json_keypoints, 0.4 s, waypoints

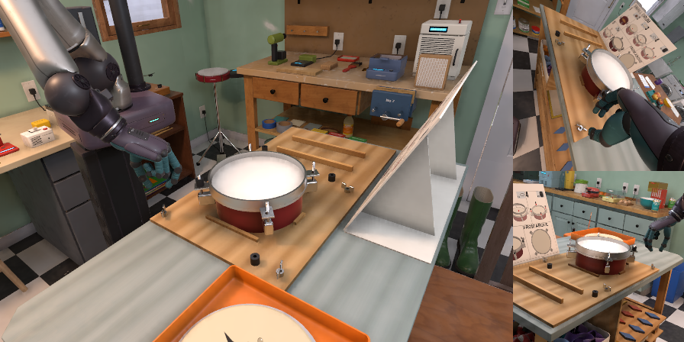R 438 -61 100, 0 0 -100, 58 81 0, 28, tips 15 25 125, 23 68 126, 6 68 126, -10 40 66, -22 39 60. Base. Camera 1039 -318 469, -64 58 -50, 69 72 -5
{"arm": {"points": [437.7, -61.2, 220.2, 424.0, -80.9, 100.2, 451.9, -41.8, 100.2], "thumb": [15.1, 25.2, 124.7], "index": [23.3, 68.2, 125.6], "middle": [6.4, 68.3, 125.6], "ring": [-9.8, 40.3, 66.0], "little": [-21.6, 39.2, 59.8]}, "base": [0.0, 0.0, 0.000]}

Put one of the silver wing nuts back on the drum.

{"arm": {"points": [437.0, -64.0, 149.8, 421.1, -82.3, 29.9, 452.6, -46.1, 29.8], "thumb": [15.0, 25.8, 124.7], "index": [23.3, 67.2, 125.6], "middle": [6.4, 67.3, 125.6], "ring": [-9.9, 40.4, 66.7], "little": [-21.4, 39.2, 59.9]}, "base": [0.1, -0.1, 0.000]}
